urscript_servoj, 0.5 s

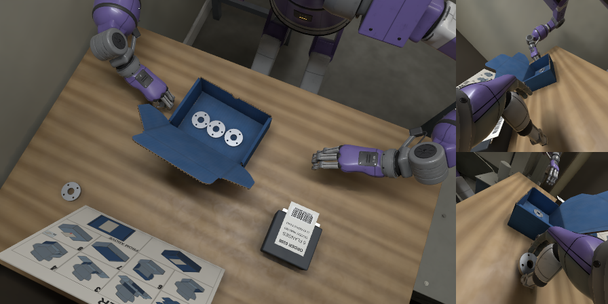R joints 15 66 11 115 98 -74 -60, 366 -307 821, 0 1 -100, 26 97 1, 48, tips 15 14 125, 24 76 125, 7 77 125, -10 42 58. L joints 54 83 -32 119 126 -53 -64, 389 217 902, 5 -26 -96, -18 95 -26, 89, tips 15 5 124, 21 -99 125, 4 -99 125, -13 -99 122. Torso joints 368. Base. Camera 715 64 1792, -27 -12 -96, -38 92 -1
servoj([0.2680, 1.1491, 0.1898, 2.0099, 1.7146, -1.2948, -1.0449]) # right
rq_move(127) # right
set_thumb([0.015, 0.014, 0.125]) # right
set_index([0.024, 0.076, 0.125]) # right
set_middle([0.007, 0.077, 0.125]) # right
set_ring([-0.010, 0.042, 0.058]) # right
servoj([0.9405, 1.4572, -0.5633, 2.0853, 2.1930, -0.9313, -1.1125]) # left
rq_move(18) # left
set_thumb([0.015, 0.005, 0.124]) # left
set_index([0.021, -0.099, 0.125]) # left
set_middle([0.004, -0.099, 0.125]) # left
set_ring([-0.013, -0.099, 0.122]) # left
set_torso([0.368])
set_base([0.000, 0.000, 0.0000])

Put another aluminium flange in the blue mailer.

servoj([0.2603, 1.1715, 0.2414, 2.0368, 1.7479, -1.3215, -1.0081]) # right
rq_move(167) # right
set_thumb([0.015, 0.021, 0.124]) # right
set_index([0.024, 0.074, 0.125]) # right
set_middle([0.006, 0.073, 0.124]) # right
set_index([0.021, -0.098, 0.125]) # left
set_ring([-0.013, -0.100, 0.122]) # left
set_base([0.000, 0.000, -0.0003])
